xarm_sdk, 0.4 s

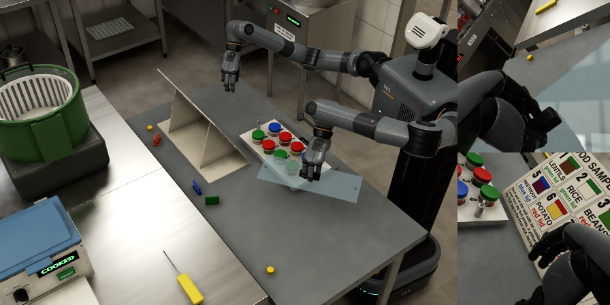R 523 -529 139, 0 0 -100, 70 71 0, 57, tips 17 9 124, 27 83 124, 6 83 125, -13 40 66. L 514 46 129, 1 0 -100, -74 -68 -1, 14, tips 17 -32 123, 25 -63 125, 6 -63 124, -14 -43 56. Base. Camera 1240 1019 1349, -29 -67 -68, -90 43 -3
right.set_servo_cartesian([522.5, -529.1, 138.9, -179.8, 0.0, 135.5])
right.set_gripper_position(507)
right.move_thumb(16.6, 9.5, 123.7)
right.move_index(26.9, 83.3, 124.4)
right.move_middle(5.6, 83.2, 124.9)
right.move_ring(-13.1, 40.4, 66.4)
left.set_servo_cartesian([513.9, 46.2, 128.8, -179.6, -0.2, -47.4])
left.set_gripper_position(125)
left.move_thumb(17.1, -32.2, 123.1)
left.move_index(24.9, -62.9, 124.6)
left.move_middle(5.6, -62.8, 124.1)
left.move_ring(-13.6, -42.8, 56.5)
base.move(0.0, 0.0, 0.0)

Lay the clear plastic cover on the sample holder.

right.set_servo_cartesian([522.4, -529.1, 139.1, -179.8, 0.0, 135.5])
right.set_gripper_position(509)
right.move_thumb(16.7, 9.0, 123.6)
right.move_index(27.3, 82.9, 124.4)
right.move_middle(5.6, 83.3, 124.9)
right.move_ring(-13.2, 40.4, 66.5)
left.set_servo_cartesian([506.2, -17.9, 130.2, -179.9, -0.5, -61.4])
left.set_gripper_position(1)
left.move_thumb(20.1, -56.2, 114.1)
left.move_index(23.9, -48.8, 119.6)
left.move_middle(5.6, -50.9, 119.0)
left.move_ring(-13.5, -42.9, 56.5)
base.move(-0.1, 0.0, 0.0)
